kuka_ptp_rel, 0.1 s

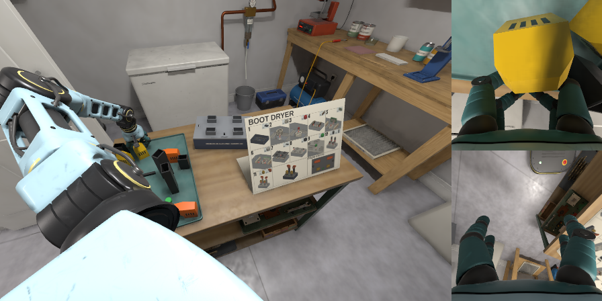R joints -11 131 25 119 -49 79 129, 382 -259 314, 0 0 -100, 0 100 0, 112, tips 19 -66 131, 19 66 131, -19 66 131, -19 -66 131. L joints 18 104 -71 74 -66 35 128, 245 738 27, 9 24 -97, -94 33 0, 22, tips 19 19 131, 19 -20 131, -19 -7 127, -19 9 128. Torso joints 704. Base. Head 42 48. Camera 110 54 602, 50 45 -75, 67 -74 0

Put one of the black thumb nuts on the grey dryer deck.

L: PTP_REL {A1 0.08, A2 0.52, A3 0.12, A4 0.38, A5 0.11, A6 0.26, A7 -0.02}
L: GRIP(7.2)
